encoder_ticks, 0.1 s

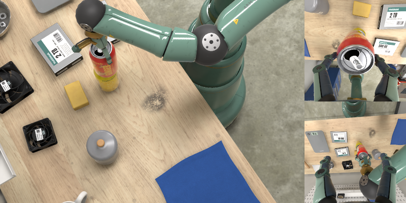R joints 102 15 -67 90 101 -115 -11, 359 0 436, 0 0 -100, 0 100 0, 83, tips 0 -50 96, 0 49 97. L joints 79 16 -73 69 74 -98 141, 470 39 244, 0 0 -100, 0 -100 0, 60, tips 0 36 97, 0 -34 97. Torso joints 572. Camera 587 467 1131, -17 -27 -95, -85 53 0
3203,2220,1284,3070,3198,736,1926,83,0,-50,96,0,49,97,2947,2225,1212,2834,2894,933,3650,60,0,36,97,0,-34,97,572

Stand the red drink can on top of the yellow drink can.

3203,2220,1285,3071,3198,736,1926,83,0,-49,96,0,49,97,2950,2205,1210,2810,2891,937,3646,45,0,26,97,0,-20,96,572
